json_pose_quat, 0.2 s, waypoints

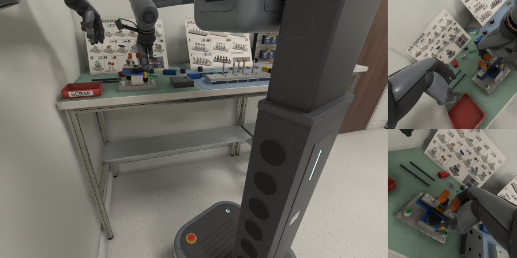R 515 85 939, 0 0 -100, 92 -38 0, 31, tips 17 23 124, 26 71 125, 6 71 125, -13 40 67. L 562 243 1043, -1 0 -100, -79 62 0, 36, tips 17 -21 124, 26 -73 125, 6 -73 125, -13 -40 67. Base. Camera -278 450 1104, 69 -55 -48, -62 -78 1
{"right": {"position": [0.515, 0.085, 0.939], "rotation": [0.003, -0.831, -0.556, 0.000], "gripper": 0.031, "thumb": [0.017, 0.023, 0.124], "index": [0.026, 0.071, 0.125], "middle": [0.006, 0.071, 0.125], "ring": [-0.013, 0.040, 0.067]}, "left": {"position": [0.562, 0.243, 1.043], "rotation": [0.003, 0.438, -0.899, -0.001], "gripper": 0.036, "thumb": [0.017, -0.021, 0.124], "index": [0.026, -0.073, 0.125], "middle": [0.006, -0.073, 0.125], "ring": [-0.013, -0.040, 0.067]}, "base": [0.000, 0.000, 0.000]}

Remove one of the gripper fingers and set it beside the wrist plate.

{"right": {"gripper": 0.020, "thumb": [0.017, 0.029, 0.124], "index": [0.026, 0.066, 0.125], "middle": [0.006, 0.065, 0.125]}, "left": {"index": [0.026, -0.072, 0.125]}}
